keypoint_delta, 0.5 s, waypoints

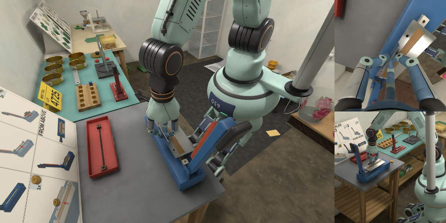R -16 401 337, 0 100 0, 90 0 43, 0, tips 0 -9 146, 5 4 145, -4 4 145. Base. Camera 498, -1 67 74, 100 2 0

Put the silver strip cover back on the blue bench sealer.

R500505498466500484535500517t500528480i468481468m531480467 B500500500
